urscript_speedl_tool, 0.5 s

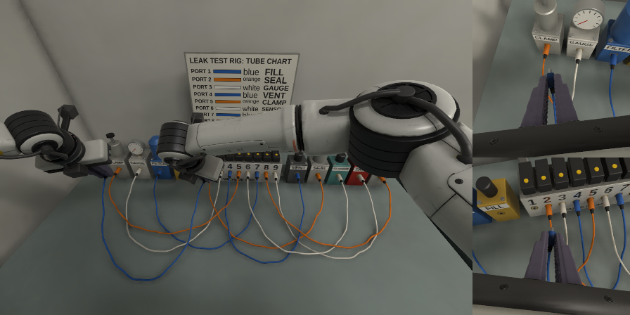R -90 410 430, 5 83 55, 94 14 -30, 11. L -384 396 434, -15 84 53, 96 0 27, 11. Base. Head 0 38. Camera 520, 0 62 79, 100 0 0

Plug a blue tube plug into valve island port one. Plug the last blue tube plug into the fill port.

speedl(in_tool([0.018, -0.054, 0.088, 0.30, -0.06, -0.34]), a=5) # right
rq_move(255) # right
speedl(in_tool([0.010, 0.061, 0.028, -0.26, -0.01, 0.39]), a=5) # left
rq_move(255) # left
set_base([0.000, 0.000, 0.000])
set_head([0.00, 0.00])
